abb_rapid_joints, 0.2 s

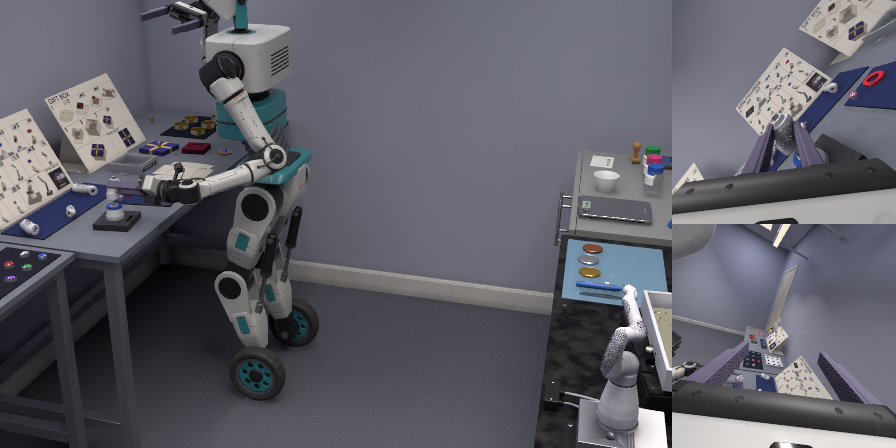R joints 69 21 -33 139 -115 64 21, 321 87 543, 28 96 -7, 94 -26 21, 128. L joints -36 0 58 106 -61 58 -134, 297 492 116, 100 -6 -6, -9 -75 -66, 35. Torso joints 384. Base. Camera -1066 2657 1041, 27 -88 -39, -96 -29 0
T_ROB_R: MoveAbsJ [68.8,21.4,-32.8,138.8,-114.7,64.1,20.6], vmax, fine, tool0;
T_ROB_R: g_MoveTo 128.0;
T_ROB_L: MoveAbsJ [-36.2,0.2,57.8,106.1,-61.1,57.9,-134.2], vmax, fine, tool0;
T_ROB_L: g_MoveTo 35.3;
Set_torso [384.4];
Set_base [0.0,0.0,0.0];

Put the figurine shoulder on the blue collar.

T_ROB_L: MoveAbsJ [-35.9,0.2,57.7,105.0,-60.9,58.4,-135.1], vmax, fine, tool0;
T_ROB_L: g_MoveTo 25.3;
Set_base [-0.1,0.0,0.0];
